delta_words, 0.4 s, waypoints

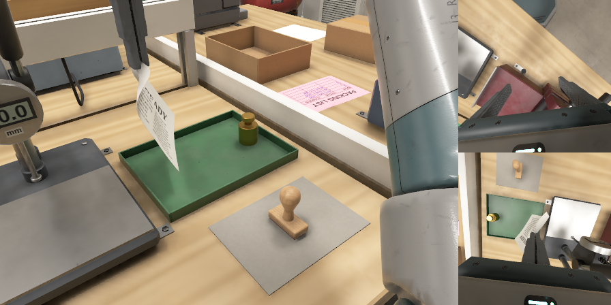R -142 171 498, 0 100 0, -81 0 -59, 2. L -465 165 38, 0 100 0, -17 0 -99, 128. Camera 409, -2 57 82, 100 3 0

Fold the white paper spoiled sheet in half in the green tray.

R right 44 down 10 away 36 tipnear 4 tipright 3 open 3 L right 0
